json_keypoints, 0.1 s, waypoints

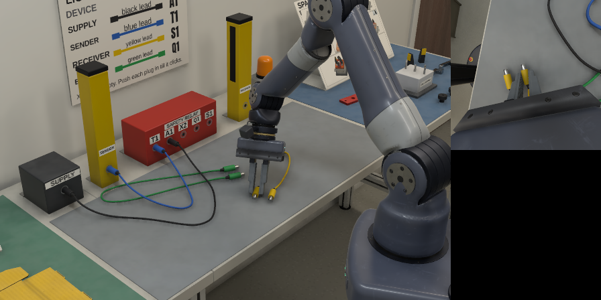R 414 -147 816, -1 46 -89, 100 0 -1, 14. Base. Camera 147 1142 1660, 23 -84 -49, -97 -25 -1
{"arm": {"points": [414.9, -202.2, 922.8, 397.2, -147.5, 816.1, 430.9, -147.3, 815.9]}, "base": [0.0, 0.0, 0.000]}

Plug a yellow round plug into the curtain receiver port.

{"arm": {"points": [414.3, -202.1, 932.8, 404.1, -147.4, 826.0, 424.1, -147.5, 825.9]}, "base": [0.7, -0.1, 0.000]}
